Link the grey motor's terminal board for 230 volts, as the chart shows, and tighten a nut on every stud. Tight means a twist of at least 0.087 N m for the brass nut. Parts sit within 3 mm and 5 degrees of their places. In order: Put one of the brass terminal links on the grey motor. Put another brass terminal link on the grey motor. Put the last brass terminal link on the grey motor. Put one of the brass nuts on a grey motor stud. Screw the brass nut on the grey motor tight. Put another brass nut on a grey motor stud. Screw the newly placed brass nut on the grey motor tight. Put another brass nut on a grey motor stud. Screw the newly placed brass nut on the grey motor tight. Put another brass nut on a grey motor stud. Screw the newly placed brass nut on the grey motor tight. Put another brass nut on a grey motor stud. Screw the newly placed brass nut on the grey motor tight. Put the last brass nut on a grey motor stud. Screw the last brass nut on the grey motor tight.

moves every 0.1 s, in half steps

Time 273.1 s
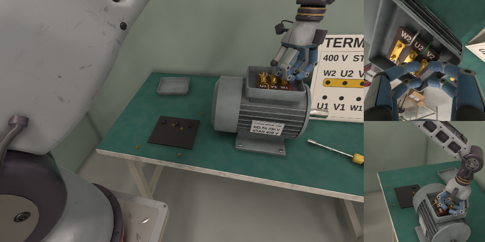C542 R572576372491598482590516540013t518486631i518514630m482514631r482486630e514470329

R502494501500482500500m500501500r500499500
R504494502500460500500
R506498506500438500500
R509500509500420500500
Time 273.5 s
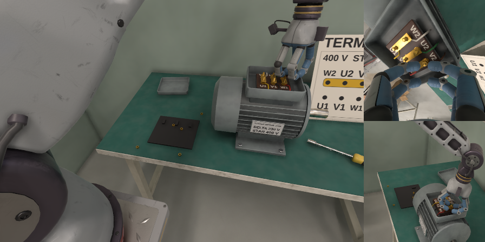C542 R573575373497598480571516569013t518486631i518514630m482514630r482486630e513469330

R507500513500408500500
R504500514499404502500
R501500514500402500500
R501500514506402501500
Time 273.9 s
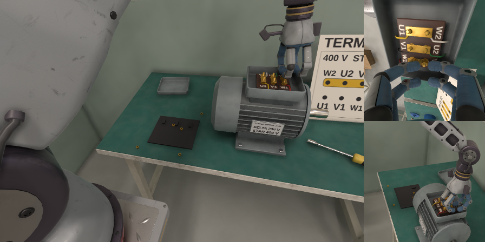C542 R574575376511598483508516598013t518486631i518514630m482515630r482486630e509467330

R499500515512404502500
R499500511520414506500
R495500509524422511500
R496500507525426513500
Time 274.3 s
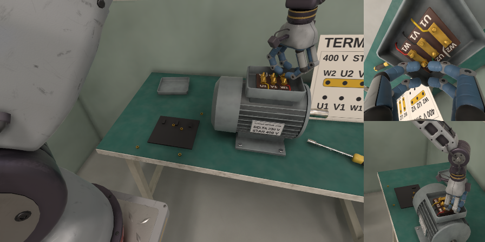C542 R573576379510599505448501585013t518486631i518514630m482515630r482486630e508461325

R495500509523424517500
R494500506517420518500
R490500506510412515500
R486500509505406507500
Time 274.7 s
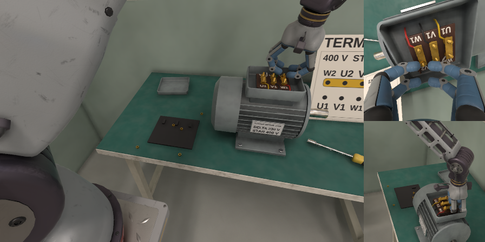C542 R571575381491598516409485539013t518486631i518514630m482515630r482486630e513463322

R486502506503402504500
R487500502499404502500
R489500499499414502500
R489500499499428502500
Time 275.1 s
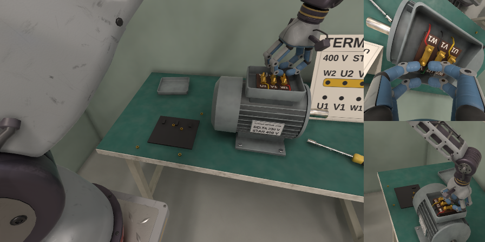C542 R568575381482598506405484474013t518486631i518514630m482515630r482486630e515468325

R494504499500452500500
R496506500500476500500
R498504499500492500500
R500502500500498500500
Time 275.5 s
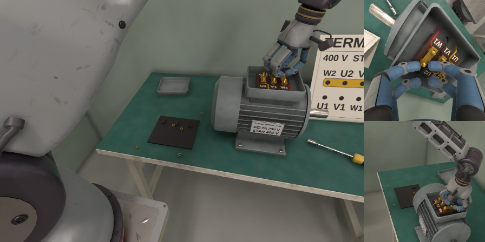C542 R567576381481598503411484458013t518486631i518514630m482515630r482486630e515469327

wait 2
Rt500502500i500498500m500498500r500502500
R500502500t500505500i500495500m500495500r500505500
Rt500505500
Rt500504500i500495500m500495500r500505500
Rt500498500i500500501m500495500r500505500
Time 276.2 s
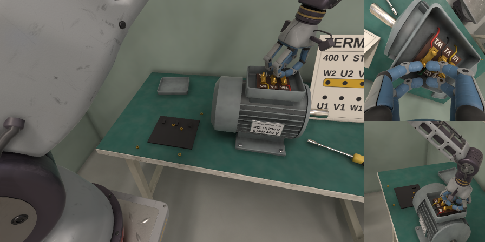C542 R568576381481598503411484458005t518490631i518511631m482510631r482490630e515469327

Rm500495500r500505500
Rt500500499i500499500m500498500r500502500
Rt500503499i500496498m500498498r500502498
Rt500504499i500494497m500496497r500503497
Rt500504498
Ri500494497r500504498
Rt500504498
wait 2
R500502500500502500500
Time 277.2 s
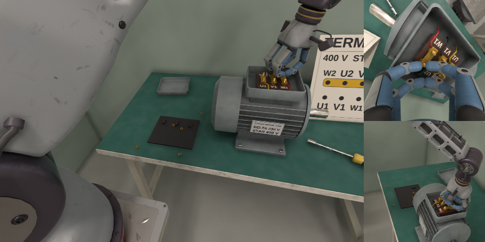C542 R568576381481598503411484458005t518489630i518510630m482506630r482494629e515469327

R502502501500510500500
R502502501500520500500
R504502502500528500500
R505502503500534500500
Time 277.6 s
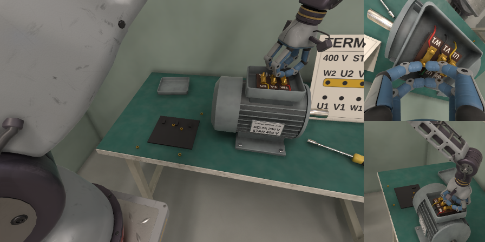C542 R568576381482598505406484470005t518489630i518510630m482506630r482494629e515469326

R505502503500538500500
R506502501501538498500
R506502501501538498500
R506502501500536500500
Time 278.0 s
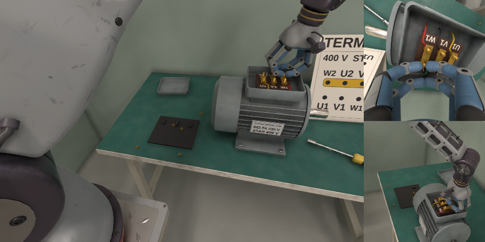C542 R569576382485598510401485497005t518489630i518510630m482506630r482494629e515467325

R504502500502536501500
R504500500503538499500
R505502498501538498500
R505502498500538500500
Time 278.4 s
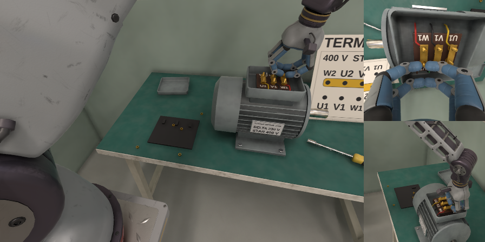C542 R571576381488598515404485523005t518489631i518510630m482506630r482494629e514465323

R505502498500538500500
R505502498498538499500
R504502497499538497500
R504502497499536497500i500495498
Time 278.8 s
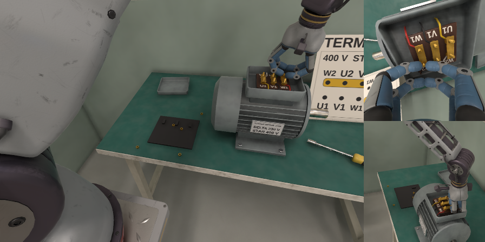C542 R572576381493598517414485549005t518489631i518510630m482506630r482494629e513464322

R502502496498536495500
R502502496495536493500
R502502496493536492500
R504502497491536491500
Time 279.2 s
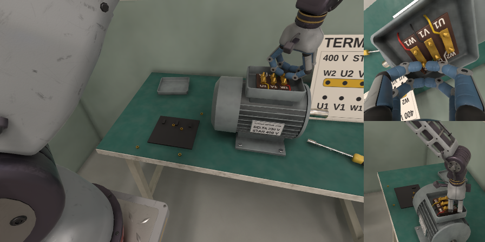C542 R573576380502599515430491570006t518489631i518510631m482506630r482494629e511462322

R502502496490536490500
R502502496489536492500
R502502496489536492500
R502502496486534492500
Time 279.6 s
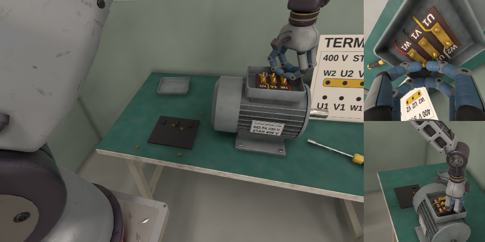C542 R574576379510599505450501587006t518489631i518511631m482506630r482494629e508461324

R501502498486534492500
R502502496488536493500
R502502496488536493500
R502502496488536496500t500505496i500495498
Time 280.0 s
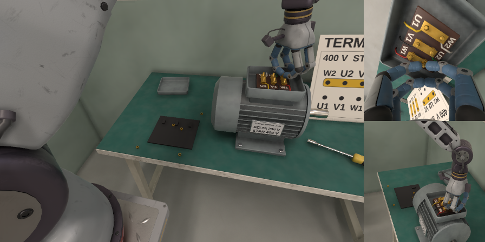C542 R574576378515599492475511596005t518489631i518510631m482506630r482494629e507463328

R501502494490536497500
R501502494494536499500
R501502494496536500500
R501502494498536499500
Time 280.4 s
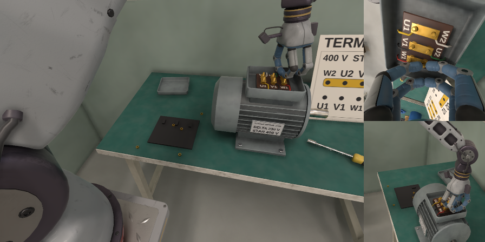C542 R574576377512598484501516599005t518490630i518510631m482506630r482494629e509466330

R501502494498538499500
R501502494500538500500
R500502496500536500500
R500502496500536500500
